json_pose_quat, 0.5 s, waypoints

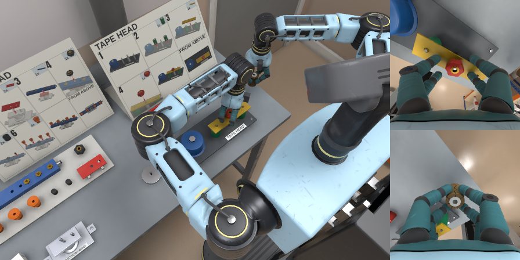R 435 -256 950, 0 0 -100, -67 -74 0, 9, tips 20 -12 131, 19 14 131, -19 13 131, -19 -12 131. L 373 -83 952, 0 0 -100, 50 -87 0, 50, tips 19 33 131, 19 -33 131, -19 -34 131, -19 33 131. Base. Camera 14 370 1816, 39 -32 -87, -64 -77 0
{"right": {"position": [0.435, -0.256, 0.950], "rotation": [0.000, 0.933, -0.361, 0.001], "gripper": 0.009, "thumb": [0.020, -0.012, 0.131], "index": [0.019, 0.014, 0.131], "middle": [-0.019, 0.013, 0.131], "ring": [-0.019, -0.012, 0.131]}, "left": {"position": [0.373, -0.083, 0.952], "rotation": [0.001, -0.966, -0.257, 0.001], "gripper": 0.050, "thumb": [0.019, 0.033, 0.131], "index": [0.019, -0.033, 0.131], "middle": [-0.019, -0.034, 0.131], "ring": [-0.019, 0.033, 0.131]}, "base": [0.000, 0.000, 0.000]}

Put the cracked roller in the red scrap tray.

{"right": {"position": [0.448, -0.215, 0.959], "gripper": 0.000, "thumb": [0.018, -0.007, 0.128], "index": [0.018, 0.003, 0.127], "middle": [-0.020, 0.003, 0.127], "ring": [-0.020, -0.003, 0.128]}, "left": {"position": [0.360, -0.071, 1.021], "rotation": [0.001, -0.963, -0.270, 0.002], "gripper": 0.049, "middle": [-0.019, -0.033, 0.131], "ring": [-0.019, 0.034, 0.131]}}
